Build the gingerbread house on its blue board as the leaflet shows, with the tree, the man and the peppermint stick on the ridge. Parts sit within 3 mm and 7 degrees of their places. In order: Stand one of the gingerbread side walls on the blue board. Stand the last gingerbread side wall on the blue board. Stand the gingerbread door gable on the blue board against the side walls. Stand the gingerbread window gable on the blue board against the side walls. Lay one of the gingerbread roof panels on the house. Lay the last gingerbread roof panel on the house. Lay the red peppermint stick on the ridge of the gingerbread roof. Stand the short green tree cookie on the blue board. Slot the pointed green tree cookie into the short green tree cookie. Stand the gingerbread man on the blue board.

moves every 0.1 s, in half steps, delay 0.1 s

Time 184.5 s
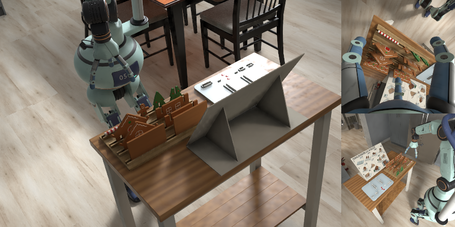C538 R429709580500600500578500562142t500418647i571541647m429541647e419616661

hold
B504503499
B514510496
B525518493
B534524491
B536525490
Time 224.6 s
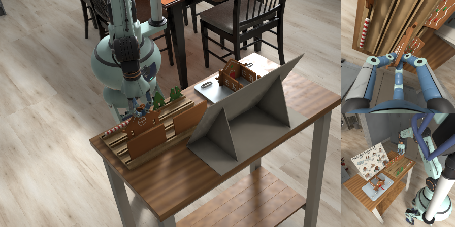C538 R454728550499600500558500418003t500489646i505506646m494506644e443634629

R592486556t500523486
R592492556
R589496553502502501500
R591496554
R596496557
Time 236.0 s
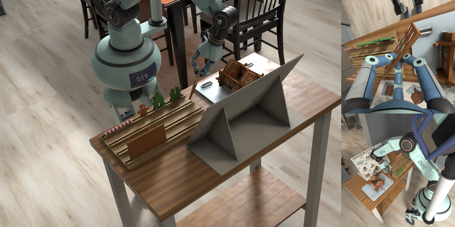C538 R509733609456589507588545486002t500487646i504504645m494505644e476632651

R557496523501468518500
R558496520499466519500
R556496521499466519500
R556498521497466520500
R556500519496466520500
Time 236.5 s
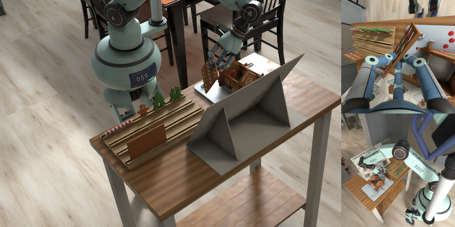C538 R523732615441580491579560513002t500487646i504504645m494505644e490641655

R555500517495468518500
R556498519494468516500
R556498519493466517500
R553500517491468517500
R542514515492474515500
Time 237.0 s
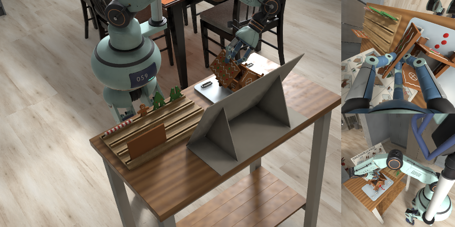C538 R538731619435568467561573531002t500487646i504504645m494505644e503651663

R528524510494482508500
R514520504
hold
R500500500500500500500
hold
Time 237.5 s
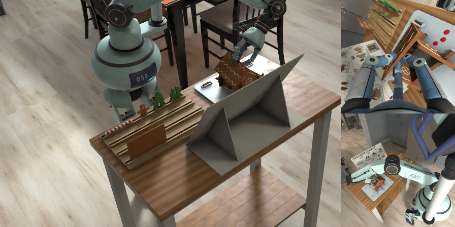C538 R544734621435563458553577534002t500487646i504504645m494505644e508658667

R500500500500498500500
R501502504498492499500
R503504510494486495500
R502512508
R501518504498496499500
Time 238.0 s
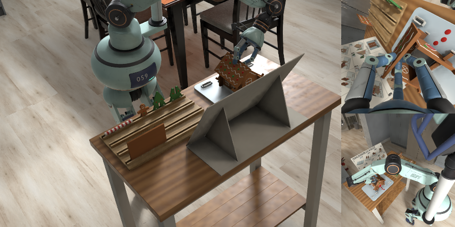C538 R544735622440563452552577536002t500487646i504504645m494505644e507655669

R500520500
R500514500
hold
hold
hold
R502500501t500517491i481487485m519489487
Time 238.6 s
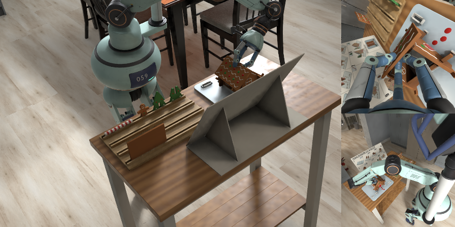C538 R544739622440563451552577536002t500487646i504504645m494504644e508656669

Rt500506497i493495496m507496496
R502502501t500499500i501501500m499500500
Rt500497500i503502500m497502500
Rt500496499i504503499m496502499
Rt500493499i510505500m493504501
Rt500493500i510504501m493504502
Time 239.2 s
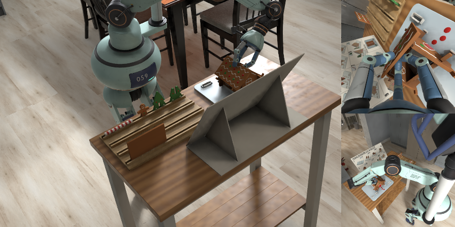C538 R544739622440563451552577536011t500482646i507507645m490506644e508656669

R500498500t500498500i508503501
R511490507t500502500m496502501
R525476513i502501500
R533462519
R533450521
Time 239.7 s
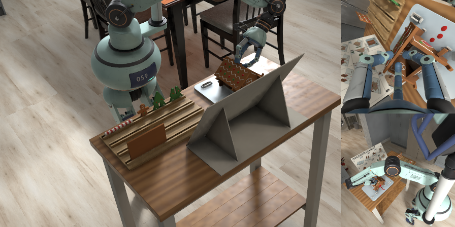C538 R548735624440563451552577536024t500480646i517510646m483510646e509657670

R508450500503508497500
R474456468506518492500
R447472443509526487500
R436486432510532484500
R433496428510534484500
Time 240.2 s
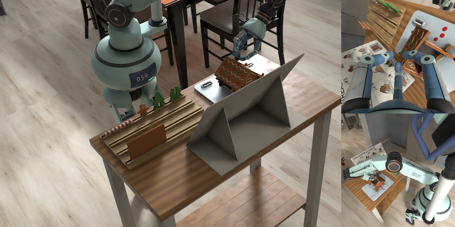C538 R542725616438571466564570530025t500480646i517511646m482510647e503651664

R431494429507534483500
R429494431506532484500
R428494434506532484500
R427496432505534482500
R428496434503532482500
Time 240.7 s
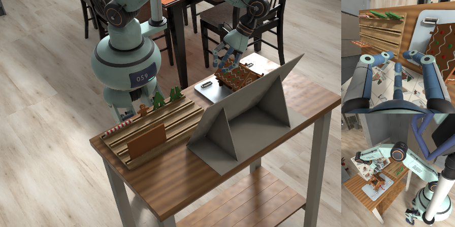C538 R523724598444582489581557511025t500480646i517511646m482510647e490644650

R425496431501532481500
R423496429501534481500
R424498429501534481500
R429500429499532482500
R427500430497532482500
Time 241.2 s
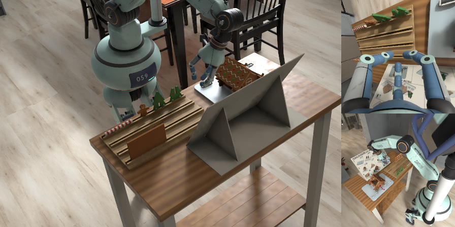C538 R505724581457590505589544487025t500480646i517511646m482510647e478640641

R427498432495532483500
R428498434495532483500
R429498436493532483500
R429498436493534483500
R431498435491534484500
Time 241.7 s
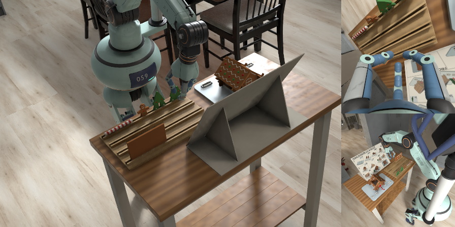C538 R484723561477597512585526454025t500480646i517511646m482510647e462640630

R434500438489532484500
R431498437489532484500
R429496436487532485500
R430496433488532487500
R437504437488532489500
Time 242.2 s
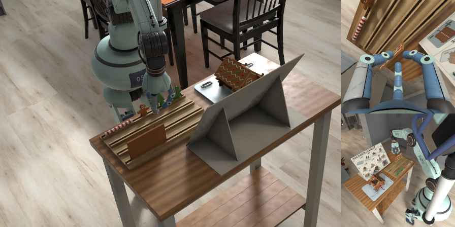C538 R468723545492599507572510431025t500480646i517511646m482510647e452642624

R443520442486530489500
R459536460489520493500
R477546480
R492536494498502499500
R500516500
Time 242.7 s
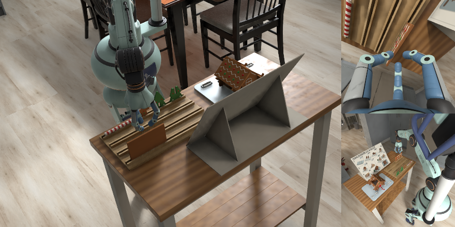C538 R457731534500600501558501419025t500480646i517511646m482510647e445648618

hold
hold
R500518500t500497500i503501500m497501500
R500538500t500496500i504501500m497502500
R499546498
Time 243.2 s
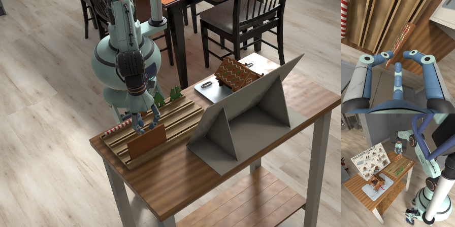C538 R457734534500600500558500419028t500478646i518511646m481511647e444648617

R501544498
R501536498
R500528500
R500514500
R500504500
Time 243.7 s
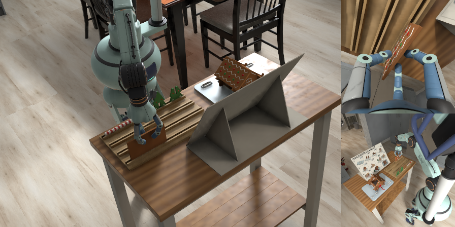C538 R457744534500600500558500419032t500476646i521512646m479512647e445652615

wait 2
Rt500504500i496498500m504497500
hold
Rt500504500i496498500m504497500
Rt500504500i496498500m505497500
Rt500504500i496498500m505498500
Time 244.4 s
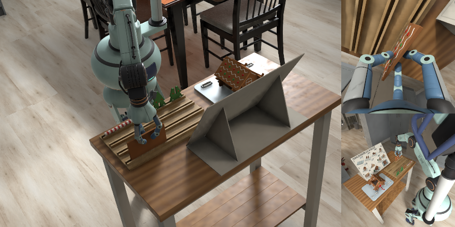C538 R457744534500600500558500419023t500480646i517510646m483509647e445652615

Rt500504500i496498500m505498500
Rt500504500i496498500m505497499
Rt500504500i496498500m505497500
Rt500504500i496498500m504497500
Rt500499500i496497500m499500500
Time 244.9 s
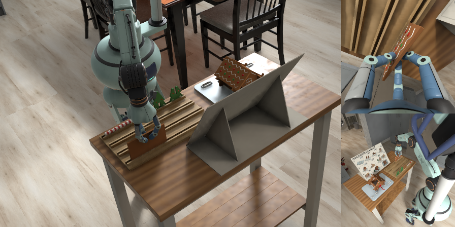C538 R457744534500600500558500419011t500486647i512507647m490506647e445652615

R501490502i495497500
R501470502i495497500
R501444504t500502499i499499499m501499499
R504422505500502500500t500511495i490493493m512493493
R510408514502506501500t500518491i480488484m522487485
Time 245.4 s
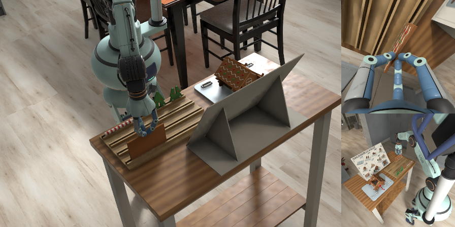C538 R457735534500600500558500418007t500486646i507504646m490506646e445649617

R521408529505512503500t500520488i475486479m526485480
R533426549507520504500t500499503i499500502m500501503
R548450569510528505500t500499503m500501503
R558474581514534506500t500501502m502500502
R561490584514536506500t500505500m504499500
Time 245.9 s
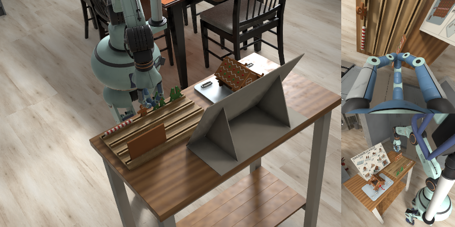C538 R467716549497600507539508408001t500490647i506503647m493503647e449637628

R560498582514536504500t500506499
R564500581516536504500t500507497i490495495m510495495
R564500575515534502500t500515491i479489486m521488486
R567502572515534502500t500523485i471483475m530483475
R569502571516536499500t500523484i470483473m531483473
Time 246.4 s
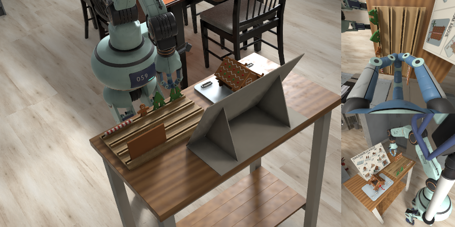C538 R483715569498598519510519402000t500493647i505503647m494503648e454631635

R568500567516536497500i470483474m530483474
R569498565514536498500t500522485
R576500565514536498500
R582504565515536495500
R580504559515534494500
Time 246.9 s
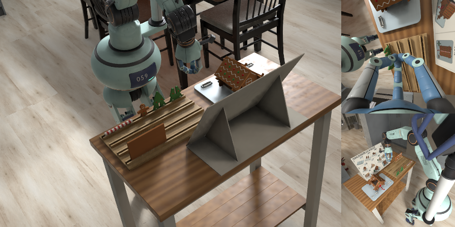C538 R503715588507595531478532408000t500494646i505503647m495503647e459629641

R578502558513536494500
R574502559513536494500
R577502561512536492500
R577504556512536490500
R579504556512536490500
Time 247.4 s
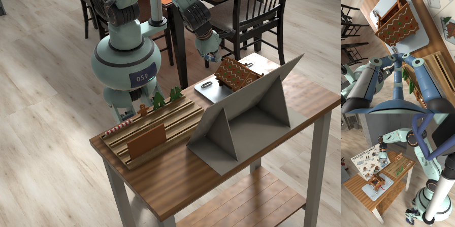C538 R526716607525589538449545427000t500494646i505503647m495503647e463626647

R577504556511536488500
R578506560511536488500
R578512560509536489500
R570528554507532489500
R549550538503522491500
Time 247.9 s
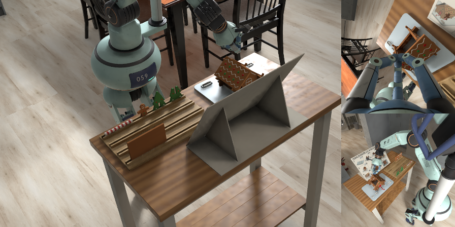C538 R546718621543583535434555449000t500494646i505503647m495503647e466624653

R530562522502514493500
R516558510501508496500
R505542503
hold
R500504500
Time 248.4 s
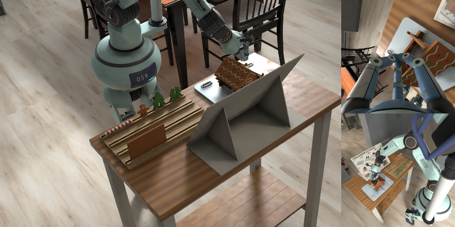C538 R552731626549581532432559456000t500494646i505503647m495503647e470627652

hold
hold
R498478501t500519488i474485478m526485478
R495456497501498502500t500505495i489494490m511494490
R474456476497488505500t500488500i508505498m492505498
R454470451494478508500t500484501i515509500m485509500
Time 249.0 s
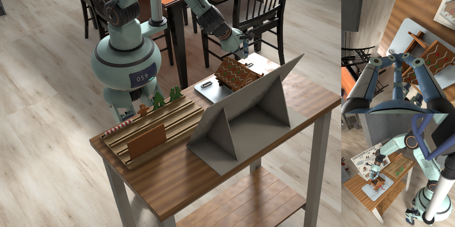C538 R552727626549581532432558456000t500493646i505502647m494503647e469625654

R441486434492470509500t500485501m486509501
R435498430492466509500
R428504428491464511500
R427504430489462512500
R430506433488464510500i501501500
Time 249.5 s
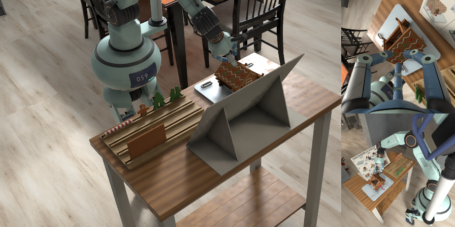C538 R535723609533587537443550435031t500476646i520511647m480512646e466629646

R430506433490464507500
R427506432488464508500
R427506430487464506500
R426504428485462506500
R426504428485462506500
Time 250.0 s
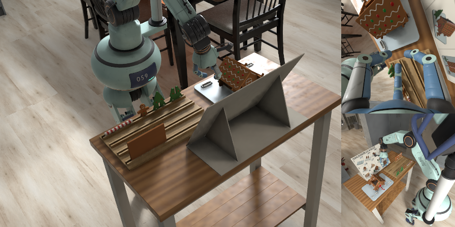C538 R515724591515592535466538414032t500476646i521512647m479512647e464634637

R427506432487464504500
R429508436486464502500
R429506436484464503500
R430504433484466503500
R431502431485464500500
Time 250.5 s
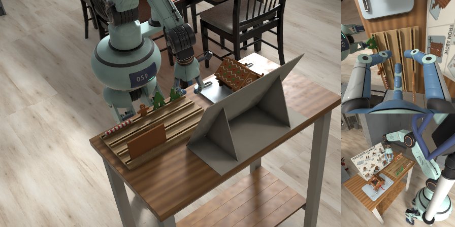C538 R495726572501597526497526403032t500476646i521512647m479512647e460638631

R430500427485464498500
R429500429485464498500
R426502432485464498500
R426504434486466496500
R424506435486466496500
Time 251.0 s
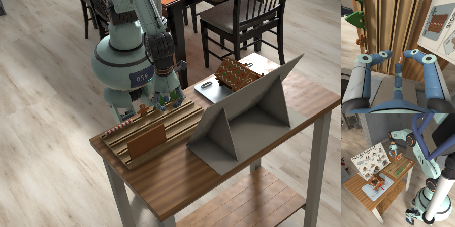C538 R475726552497599512530513405032t500476646i521512647m479512647e453641625

R427506436486466496500
R438506439488468495500
R457518454491476497500
R477530473495488497500
R491522490498496499500
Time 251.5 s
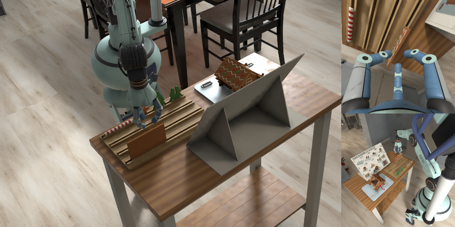C538 R458729536500600501556501417032t500476646i521512647m479512647e445647619

hold
hold
hold
R498520501500498500500
R496540501
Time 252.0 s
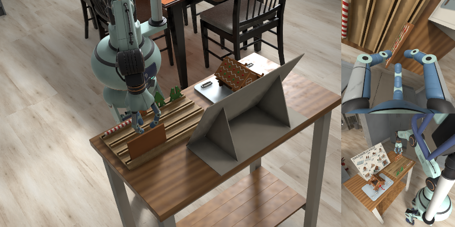C538 R457732534500600500558500418032t500476646i521512647m479512647e445648618

R499546502
R501542504
R501534502
R500526500
R500516500
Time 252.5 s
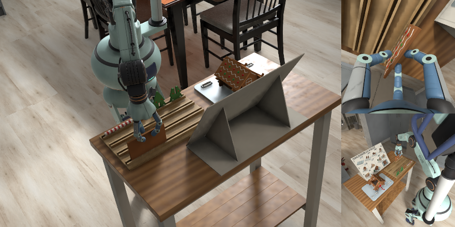C538 R457742535500600500558500419032t500476646i521512647m479512647e445651616

hold
hold
R500500500
Rt500504500i495497500m504498500
hold
Rt500504501i495497500m504498500
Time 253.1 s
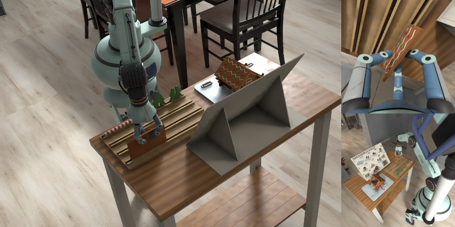C538 R457744535500600500558500419028t500478646i519511647m481511647e445651615

Rt500504501i495497500m504497500
Rt500505500i495497500m504497500
Rt500506500i495497500m504497500
Rt500506500i495497500m505498500
Rt500505500i495497500m505498500
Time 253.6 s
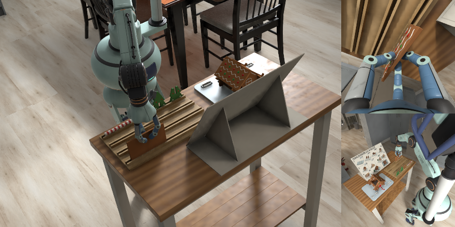C538 R457744535500600500558500419012t500486647i511507647m487507647e445651615

Rt500500499i494496499m505497500
R500492500i493495499m500499500
R500484500t500508497i493495496m506496497
R500486500t500518492i483490487m516490488
Rt500525487i475484478m525485480
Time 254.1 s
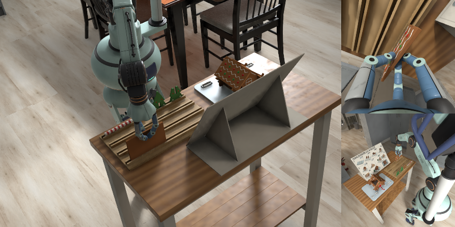C538 R457742535500600500558500419005t500486647i506505647m492506646e445651616

R500498500t500525485i475482476m525484479
hold
R500496500i476482478
R500478500
R499454498
R499428498
